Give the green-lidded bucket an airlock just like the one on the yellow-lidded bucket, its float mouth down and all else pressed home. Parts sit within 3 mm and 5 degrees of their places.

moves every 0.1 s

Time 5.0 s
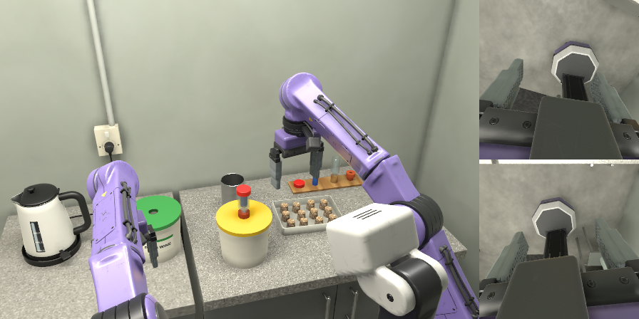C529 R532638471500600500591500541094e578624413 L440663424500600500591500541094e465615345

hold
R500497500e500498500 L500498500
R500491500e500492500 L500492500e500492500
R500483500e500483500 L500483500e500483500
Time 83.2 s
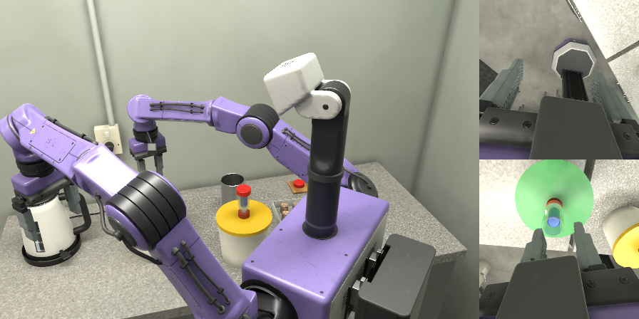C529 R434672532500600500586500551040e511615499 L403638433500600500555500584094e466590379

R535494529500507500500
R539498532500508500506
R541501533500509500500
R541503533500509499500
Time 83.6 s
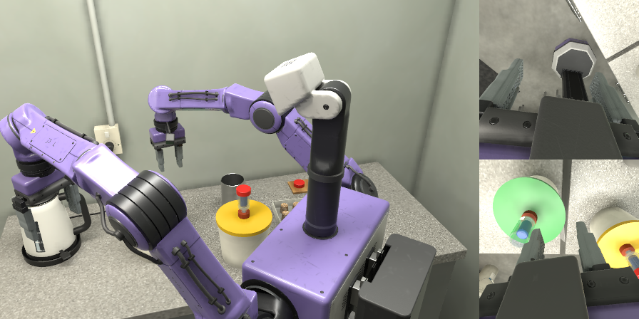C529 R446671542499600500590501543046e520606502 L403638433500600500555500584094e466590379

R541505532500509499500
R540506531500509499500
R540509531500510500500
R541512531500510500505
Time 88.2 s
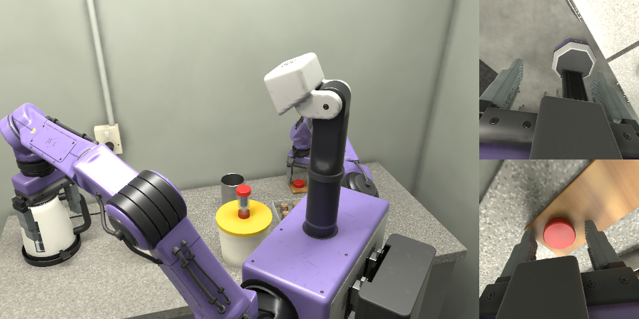C529 R556736615499600500593500463068e561633546 L403638433500600500555500584094e466590379

R500506499
R500503499
hold
hold
hold
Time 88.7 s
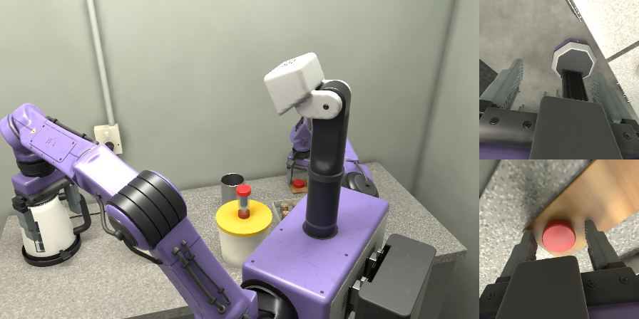C529 R556737615499600500593501463068e561634546 L403638433500600500555500584094e466590379

R500500500500500500460
R500500500500500500460
R500500500500500500460
R500499500500500500490
R500499500500500500490
R500499500500500500490
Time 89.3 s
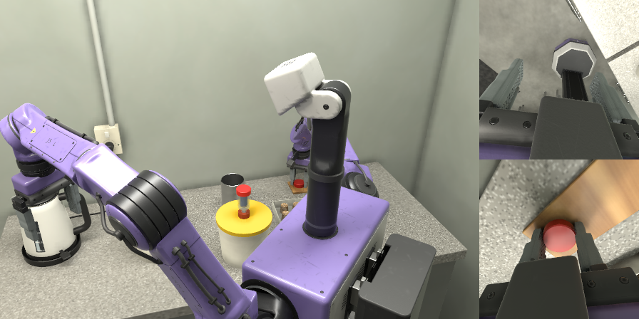C529 R556737615499600500593501463042e561634546 L403638433500600500555500584094e466590379

R500500500
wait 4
R500496500500500499500
R500492500
R500485500
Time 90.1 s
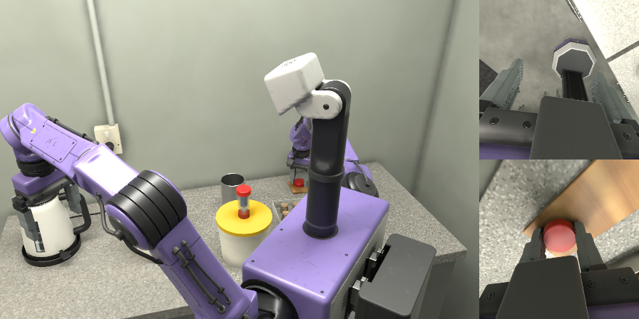C529 R556736615500600500593500463042e560634546 L403638433500600500555500584094e466590379

R500478499
R499469498
R496462496
R489458493500499500500
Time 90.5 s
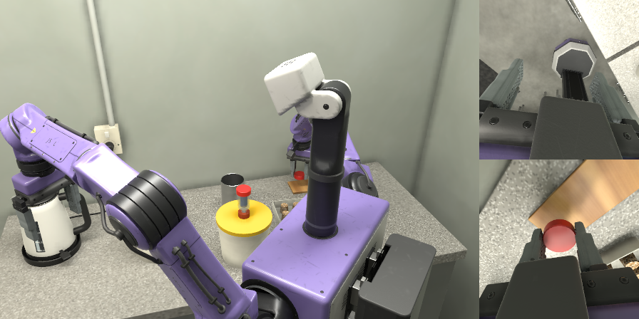C529 R556727615500600500593500463042e561626543 L403638433500600500555500584094e466590379

R483456491500497500500
R477457488499495499500
R473459485499494499500
R469463483499493500500
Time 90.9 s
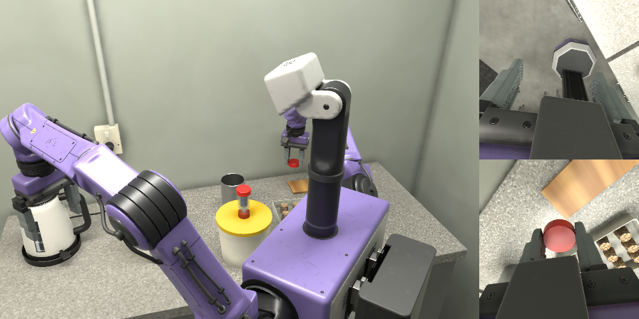C529 R548709610500600500595500468042e558615537 L403638433500600500555500584094e466590379

R466466481499492500500
R464469480499492500500
R463471479500492500500
R462473479500492500500
